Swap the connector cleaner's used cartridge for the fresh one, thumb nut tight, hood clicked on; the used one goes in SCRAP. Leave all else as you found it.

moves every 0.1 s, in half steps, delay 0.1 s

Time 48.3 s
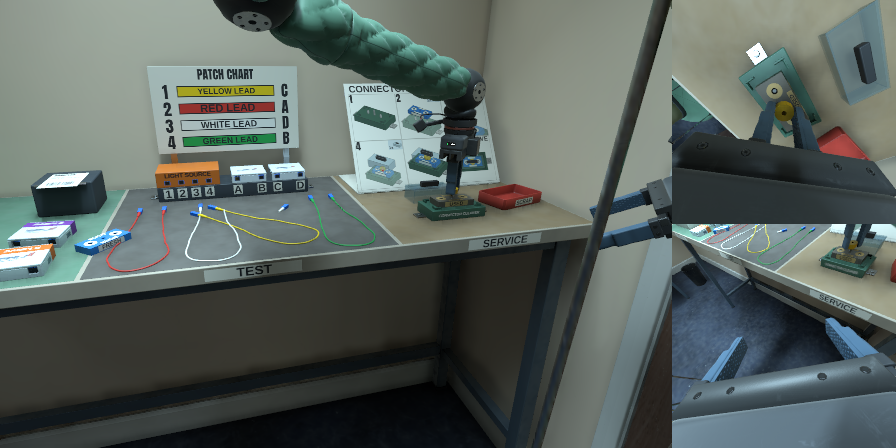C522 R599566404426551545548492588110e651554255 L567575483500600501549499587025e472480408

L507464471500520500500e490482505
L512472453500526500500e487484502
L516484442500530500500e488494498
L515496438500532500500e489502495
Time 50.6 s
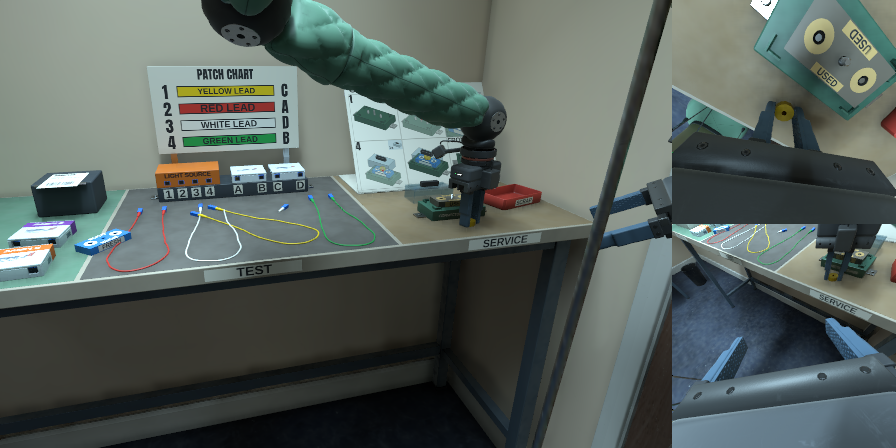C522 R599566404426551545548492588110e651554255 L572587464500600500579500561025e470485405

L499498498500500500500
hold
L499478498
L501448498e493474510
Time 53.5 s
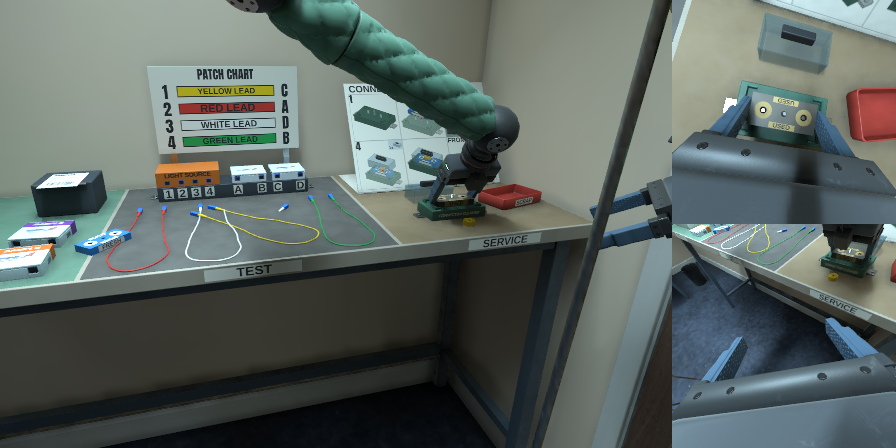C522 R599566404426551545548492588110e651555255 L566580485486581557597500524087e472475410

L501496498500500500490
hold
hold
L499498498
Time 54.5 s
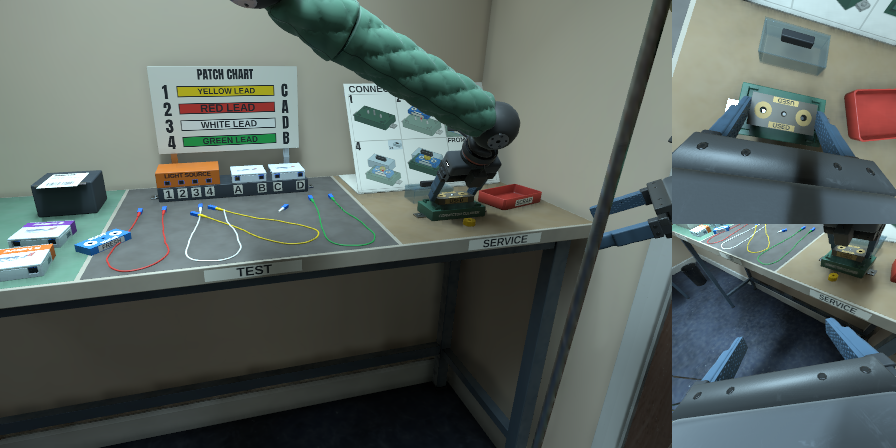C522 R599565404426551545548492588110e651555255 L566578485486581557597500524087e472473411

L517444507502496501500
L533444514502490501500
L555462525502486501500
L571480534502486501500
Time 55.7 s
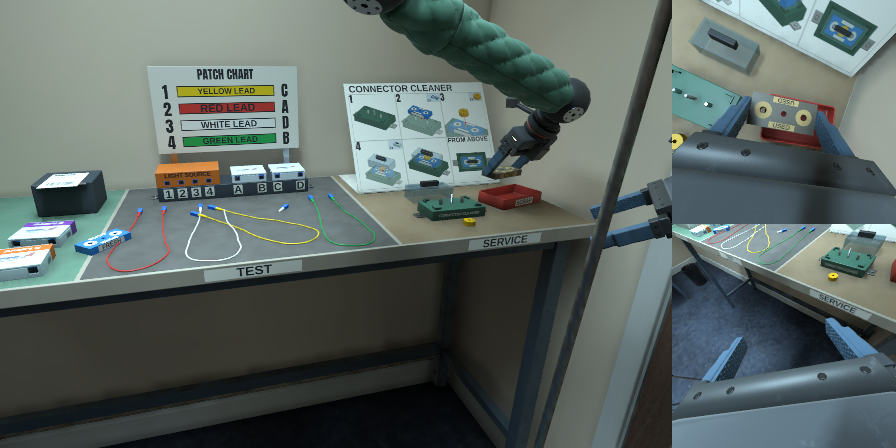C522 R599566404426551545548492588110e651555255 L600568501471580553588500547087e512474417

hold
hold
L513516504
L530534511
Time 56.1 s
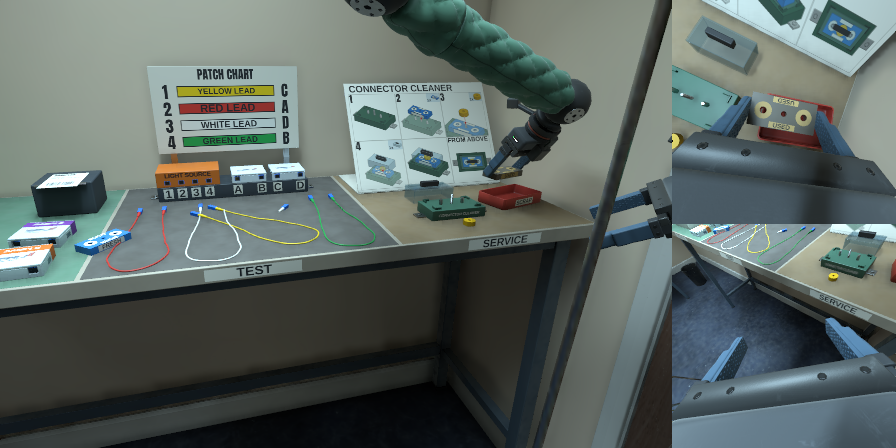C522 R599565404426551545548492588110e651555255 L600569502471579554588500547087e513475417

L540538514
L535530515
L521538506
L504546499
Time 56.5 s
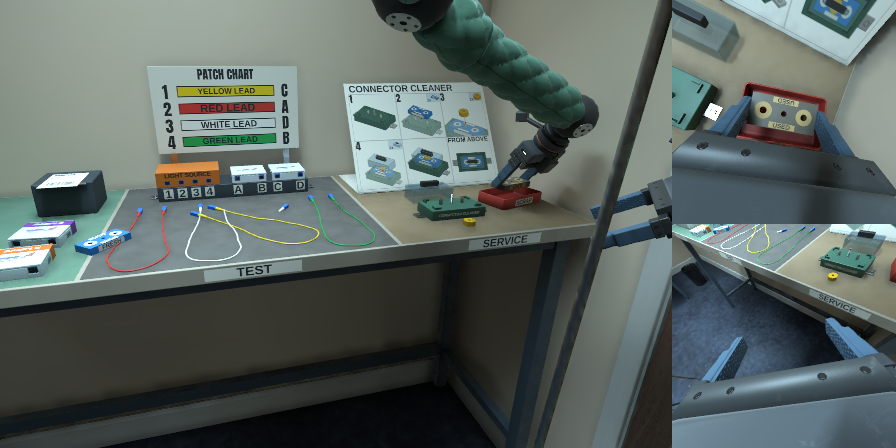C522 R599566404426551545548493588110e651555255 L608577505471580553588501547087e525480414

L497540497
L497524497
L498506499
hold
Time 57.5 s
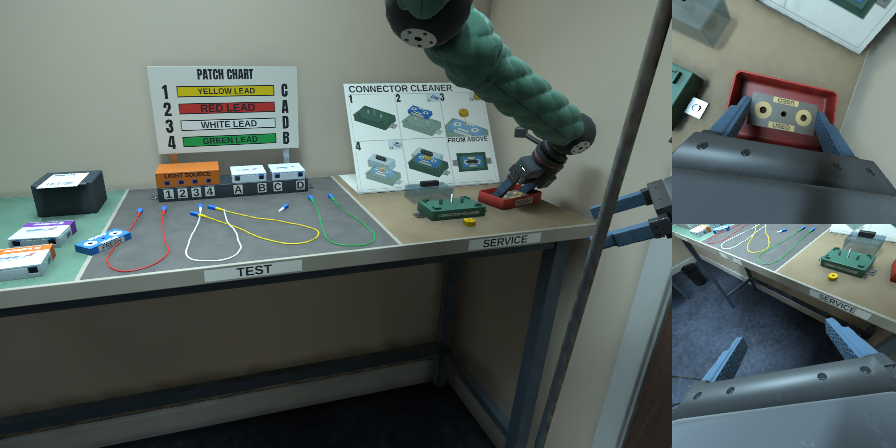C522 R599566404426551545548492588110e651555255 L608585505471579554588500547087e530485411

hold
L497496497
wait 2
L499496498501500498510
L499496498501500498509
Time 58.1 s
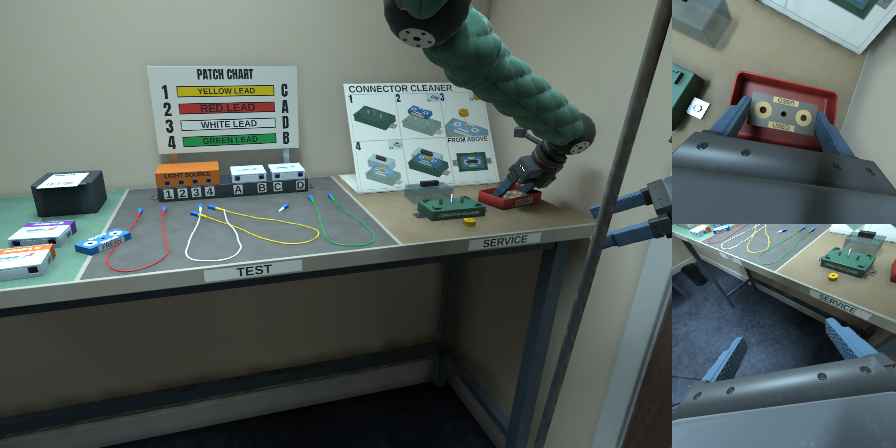C522 R599566404426551545548492588110e651555255 L608585505471579554588500547087e529485412

hold
hold
L497480497e507490504
L497450497
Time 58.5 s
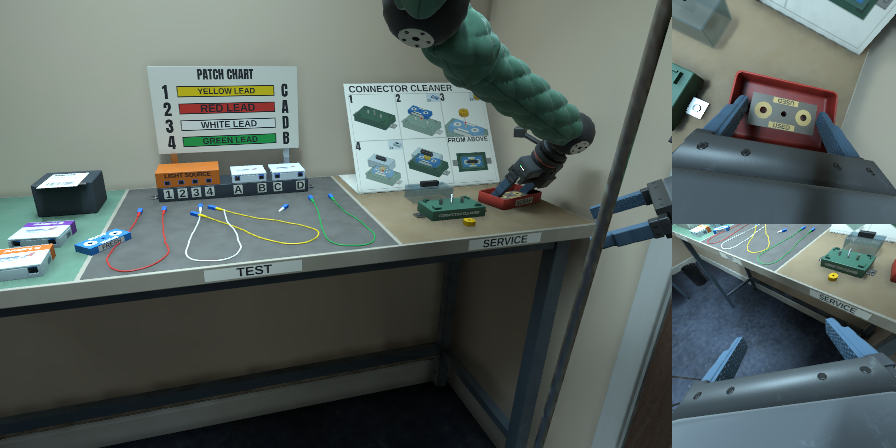C522 R599566404426551545548492588110e651555255 L608585505472580554588499547096e529485412

L485424495500498500500
L466420488500496500500
L437432479500494500500
L410452473500492500500e409472512
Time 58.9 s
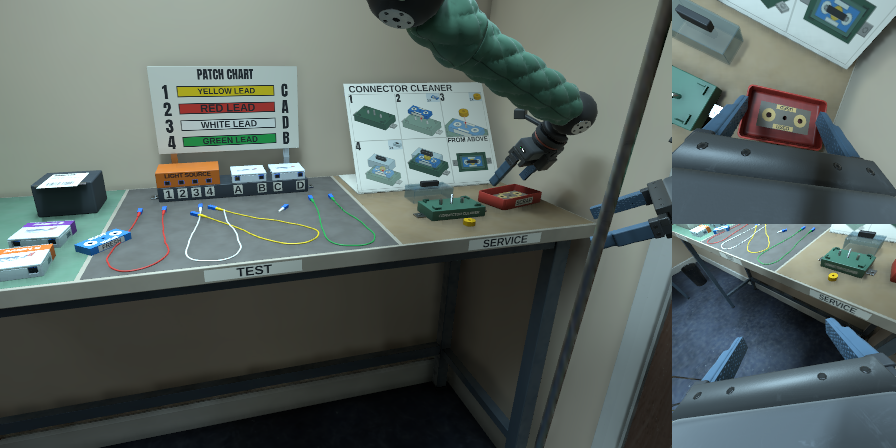C522 R599566404426551545548492588110e651555255 L605572504471579554588500548096e520478416

L392472469500490500500e401480503
L385482465498490499500e397488496
L390488464498492499503e404490492
L387488466500490500500
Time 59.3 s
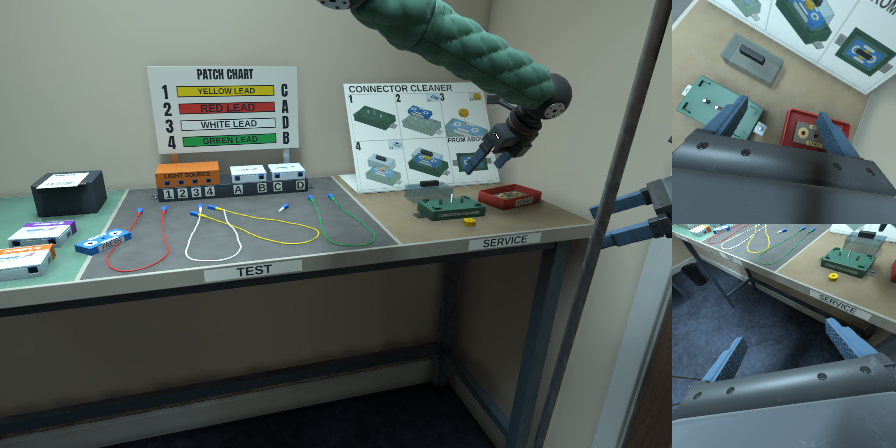C522 R599565404426551545548492588110e651555255 L585565498468579552585499553096e498472417

L389488466500490500500
L385490465498490501500
L388490464498492499500
L388492464500492500500e408488472
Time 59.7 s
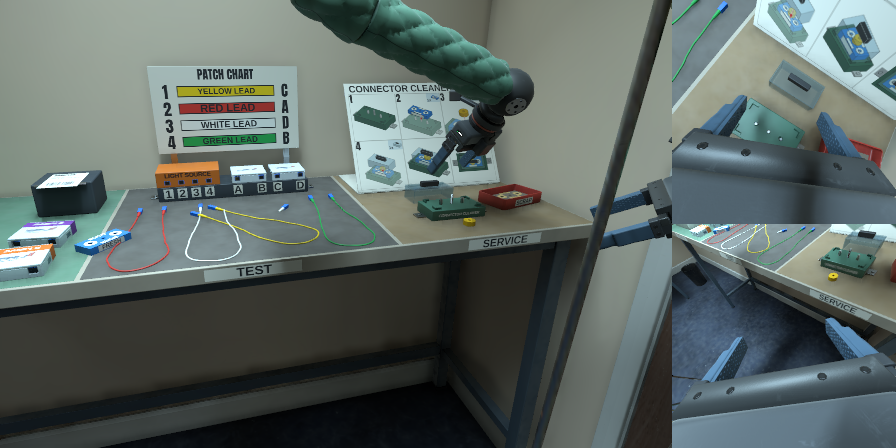C522 R599566404426551545548492588110e651554255 L562563492465580549581499559099e476470413

L389492466500490500500e414484472
L389490466500490500500e418484469
L387490466498490499500
L390492464498492499500
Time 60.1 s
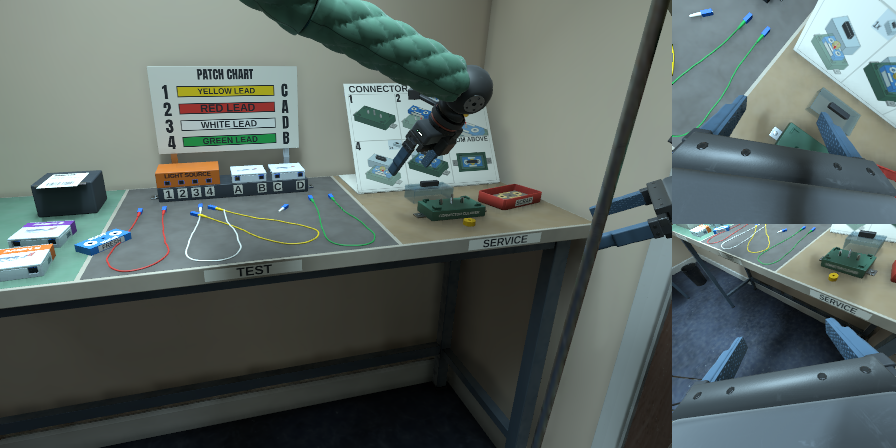C522 R599566404426551545548492588110e651555255 L538562485462580547577499564099e456466407

L393494466499492502503
L391494465499490502500
L393496466500490500500e430484456
L389496466500490500500e427482451
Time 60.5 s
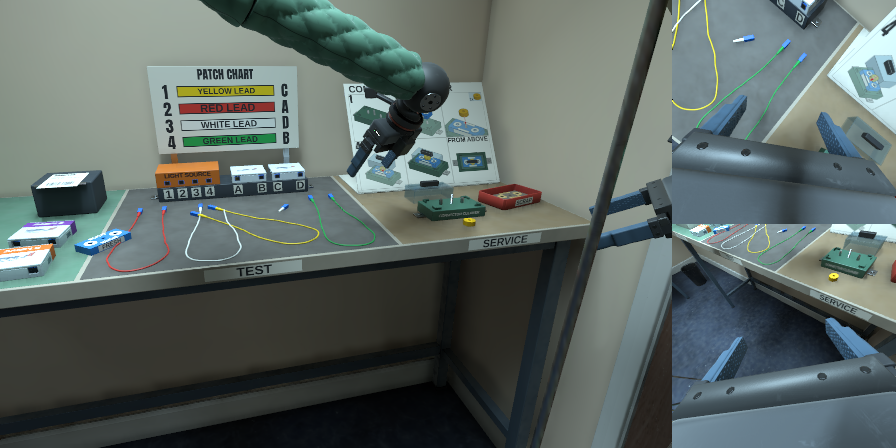C522 R598565404426551545548492588110e651555255 L515561478460580544573499568102e438463397

L395496468500492500500e433484451
L393498466498492499500e435486447
L391498465498492499500e439486446
L395498466500492500500
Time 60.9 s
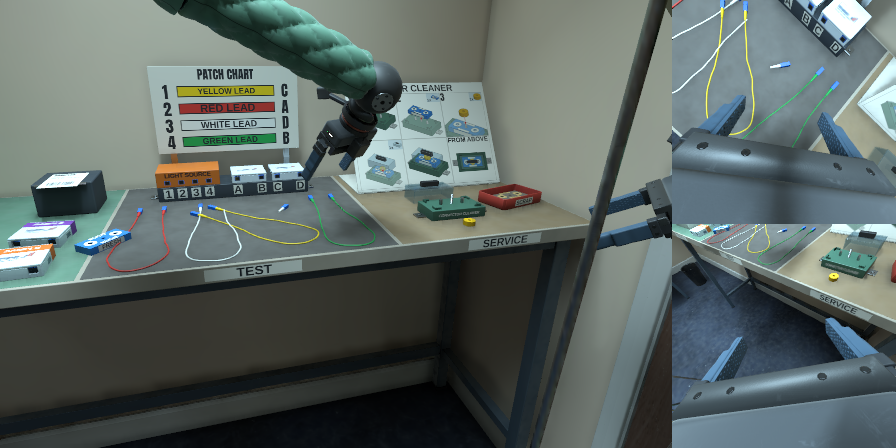C522 R598565404426551545548492588110e651555255 L492561471457580541569499573102e422459385

L393500466499490502500
L395502466499490502500
L391502465500490500500e449484441
L391500465500492500500e453484442
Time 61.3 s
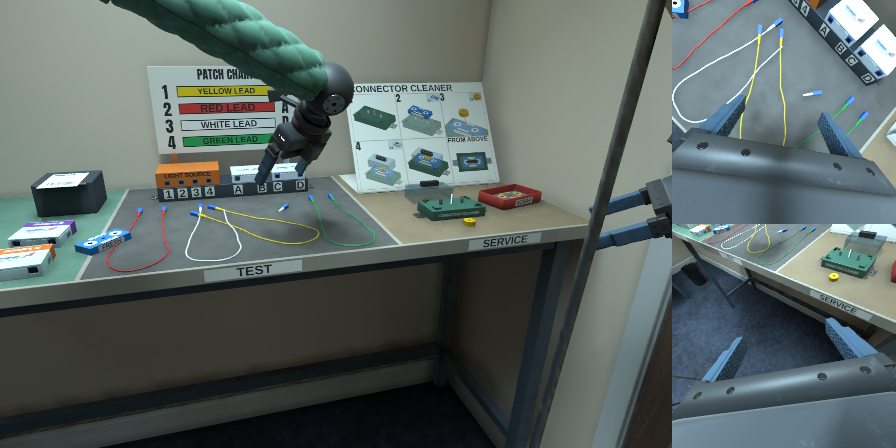C522 R598565404426551545548492588110e651555255 L469562464454580538564500577102e409456372

L391500465500492500503e455484440
L392504463500492500500e459486442
L394504464500490500500
L393504466500490500500
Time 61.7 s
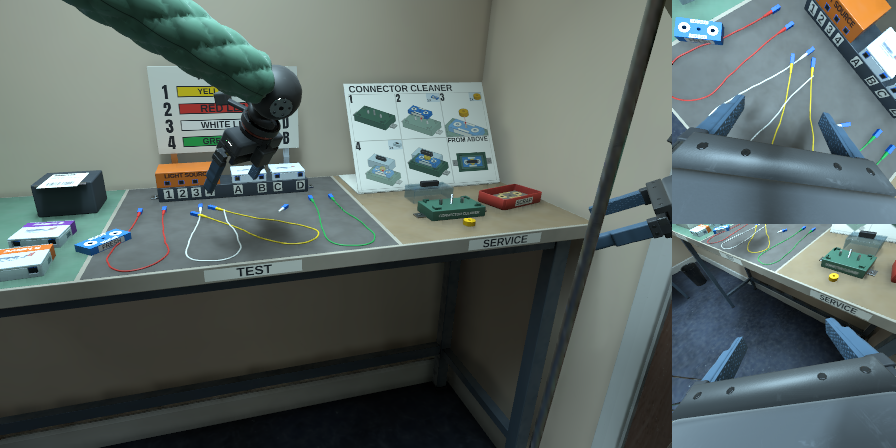C522 R598565404426551545548492588110e651555255 L446563457453581535559499581105e399452359

L395504466500492500500
L391506465500492500500
L393506466500492500500e477488453
L393506466500492500500e479484458
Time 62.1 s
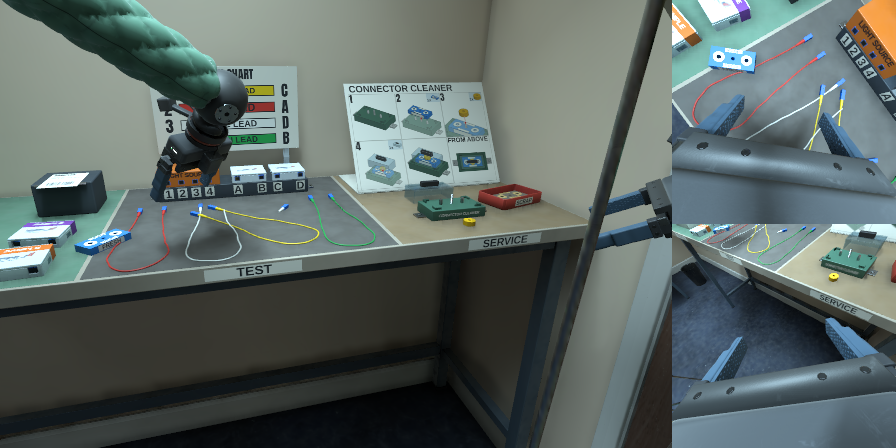C522 R598565404426551545548492588110e651555255 L423565450451581532554499584105e391450345

L393506466500490500500e481488459
L395506466500490500500
L405514467498492499500
L424528475500494500500
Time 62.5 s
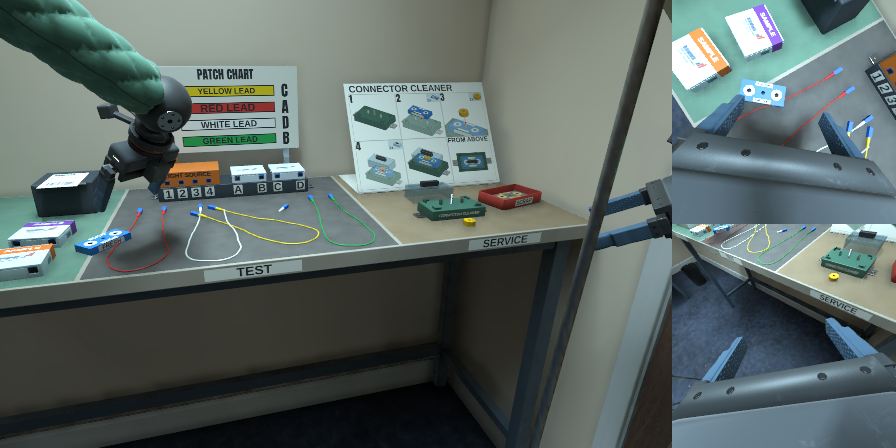C522 R598566404426551545548492588110e651555255 L400567443449581529548499588105e387447335

L455528484499494502500
L481514492
L501498498500500500500
hold
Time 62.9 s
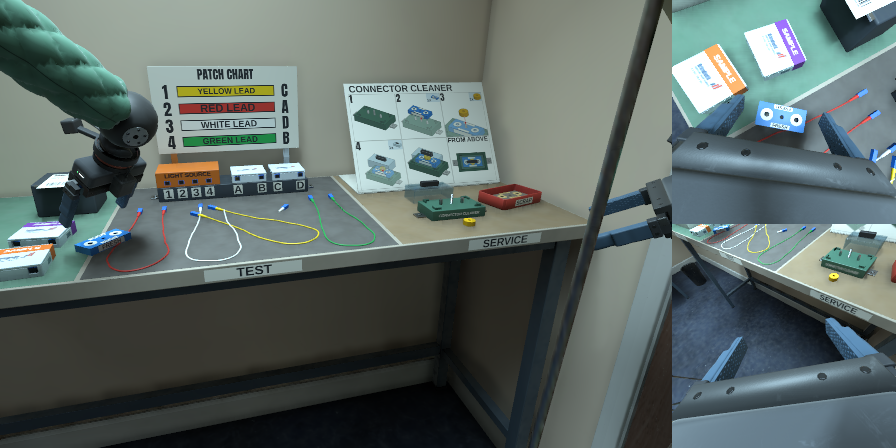C522 R598565404426551545548492588110e651555255 L389572440448581526545500590105e386448332

hold
L504520501
L503544503
L504554501
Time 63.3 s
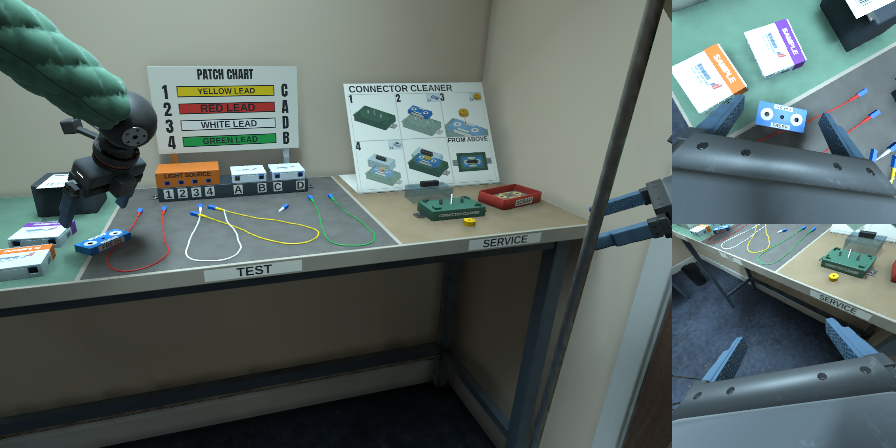C522 R598565404426551545548492588110e651555255 L389574440448581526545500589105e386449333

L502544499
L503530497
L503518497e511512520
Le507504517
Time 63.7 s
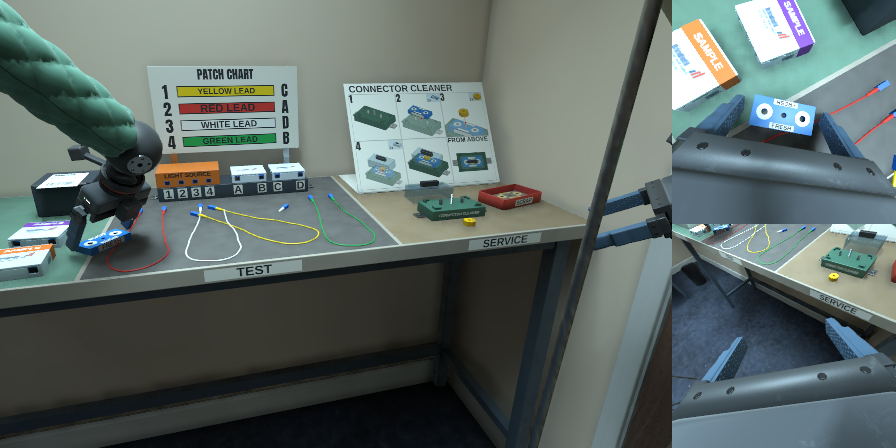C522 R598566404426551545548492588110e651555255 L389584440448581526545500589105e389454337

hold
hold
L502496499500500500460
L501496498500500500460
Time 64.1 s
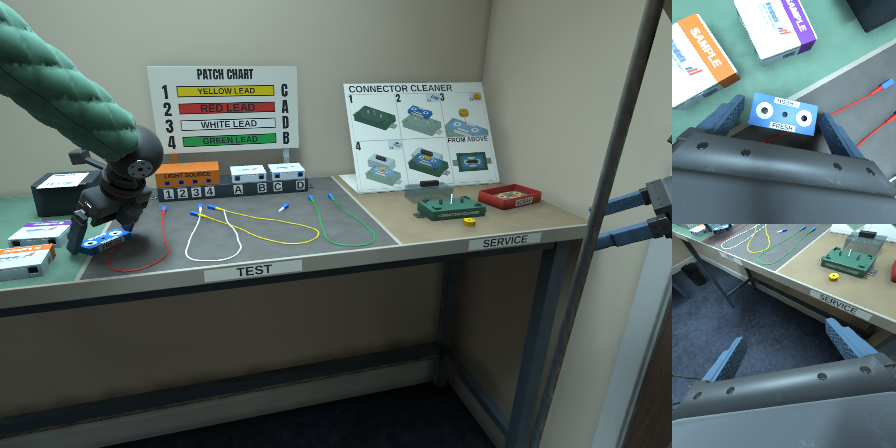C522 R598565404426551545548492588110e651555255 L389585440448581526545500589105e389454338

L501496498500500500460
L502496499502500501460
L502496499502500501490
L502496499500500500490
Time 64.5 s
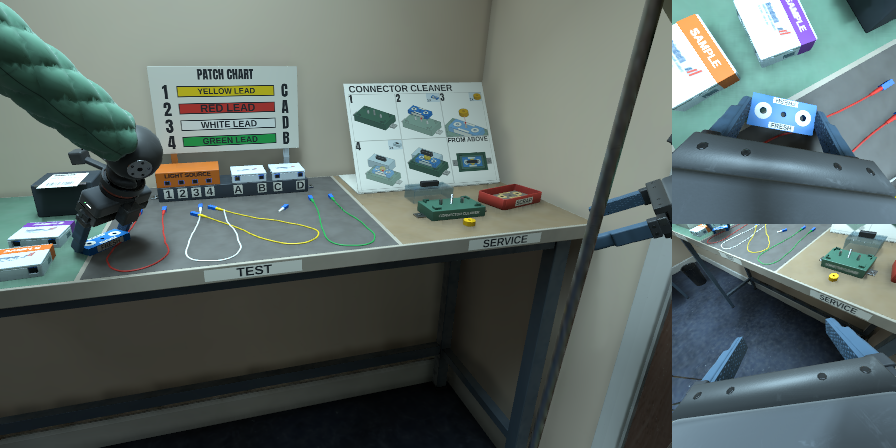C522 R598565404426551545548492588110e651555255 L389586440448581526545500589087e389454338

L502496499500500500490
L502496499
hold
hold
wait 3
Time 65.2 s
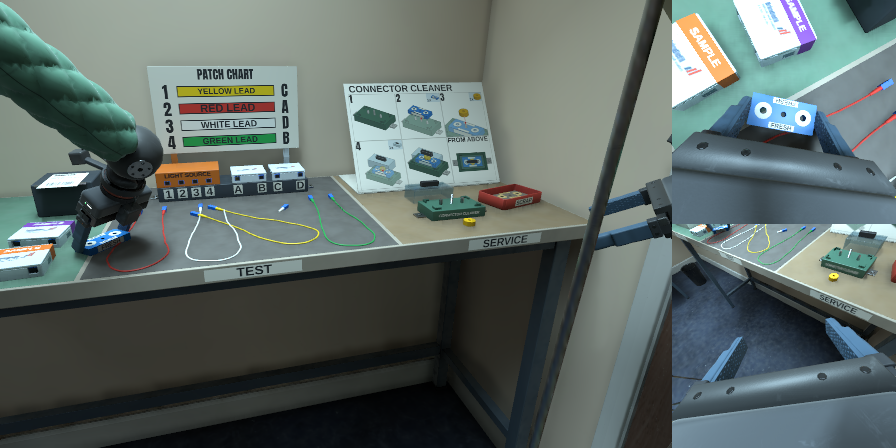C522 R598565404426551545548492588110e651555255 L389586440448581526545500589086e389454338

hold
L506496500
hold
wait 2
L502486499
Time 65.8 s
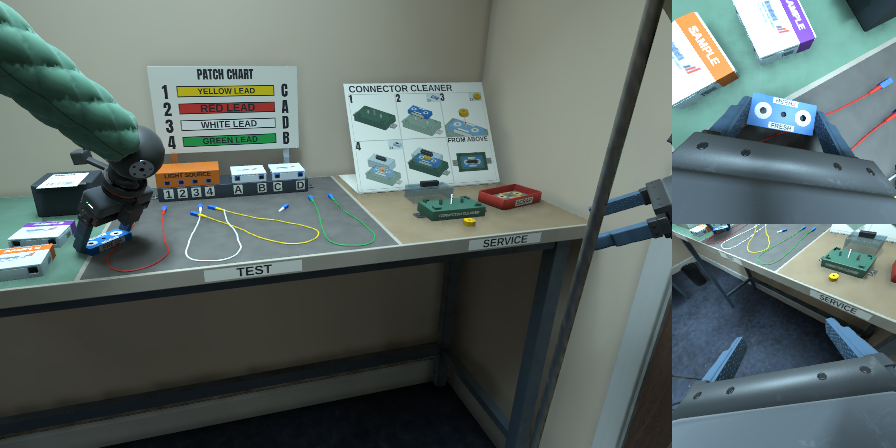C522 R598565404426551545548492588110e651555255 L390586440448581526545500589086e389454338

L502474499
L501452498
L501440496
L501454496
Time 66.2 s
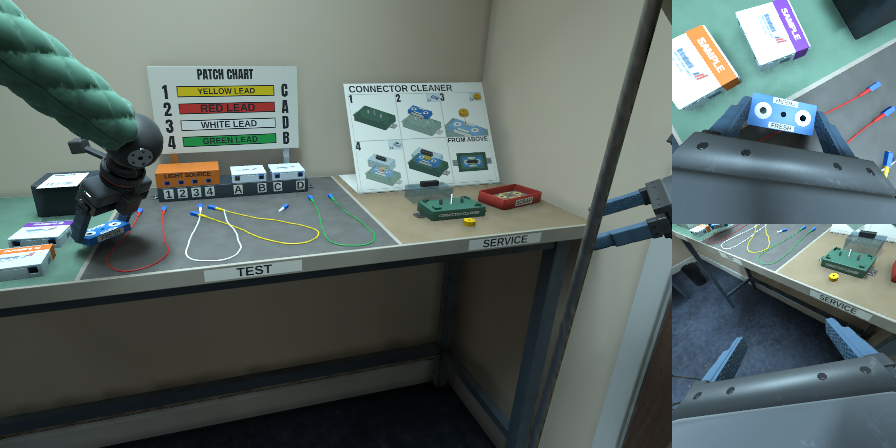C522 R598565404426551545548492588110e651555255 L390579441448581527545499589086e388452336

L502480499
hold
hold
hold
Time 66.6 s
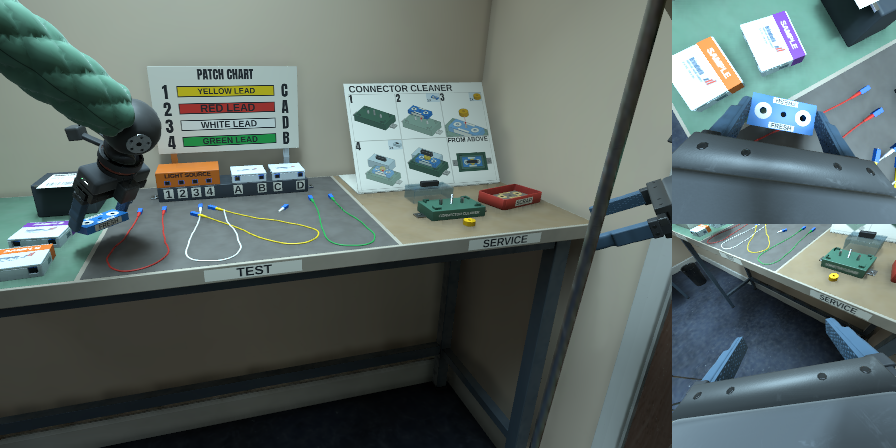C522 R598565404426551545548492588110e651555255 L390575441448581527545499589086e387450334

L524464503500504500500
L552436509500510500500
L582440519499514502500e504486516
L602464523499514502500e514500538
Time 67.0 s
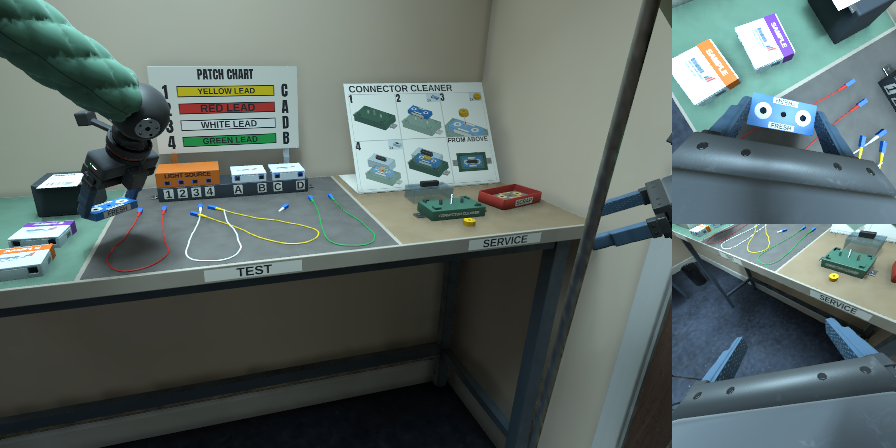C522 R598565404426551545548492588110e651555255 L396568442449581529549499587086e386448332

L615484528500514500500e520506552
L613492528500514500500
L615494528500516500500
L611494525500516500500
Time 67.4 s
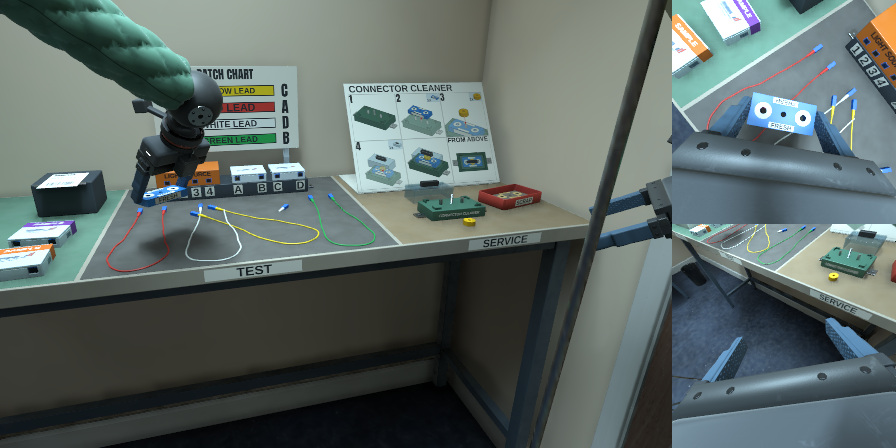C522 R598566404426551545548492588110e651555255 L420565448452581534558500582086e389448341

L613494526500516500500
L613492526501514498500e535516563
L615494527501514498500e538514566
L613494526500516500500e542516567
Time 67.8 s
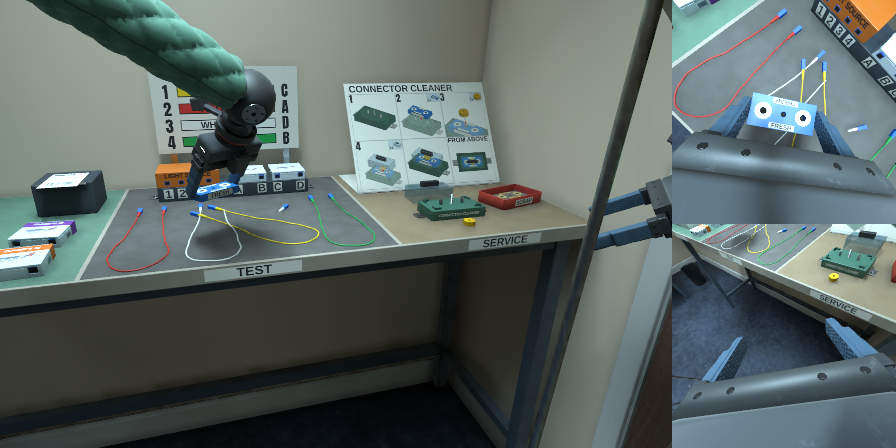C522 R598565404426551545548492588110e651555255 L443564454457581539566500575086e395451352

L615496527500516500500e545520566
L615494527500516500500e549520567
L611496525500516500500e549516565
L613496526502516501500
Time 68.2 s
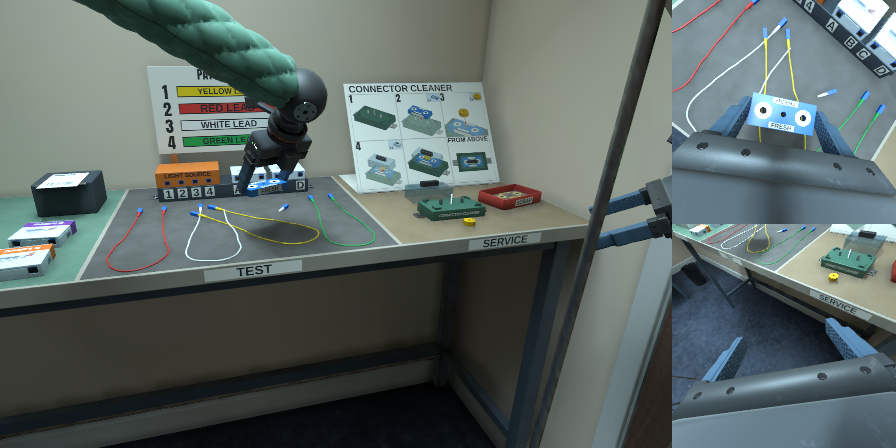C522 R598566404426551545548492588110e651555255 L467564460461581543574500567086e403454365

L613496526502514501500
L616496525500514500500
L613496526500516500500
L611498525500516500500e568514565
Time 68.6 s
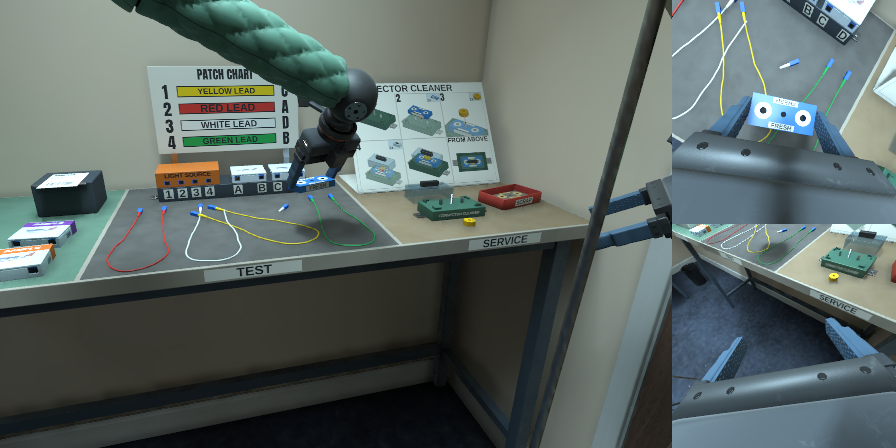C522 R598566404426551545548492588110e651555255 L490564466466581547581500558086e415459378

L615498527500516500500
L613496526500514500500
L616498525501516498500
L616498525501516498500e577516555
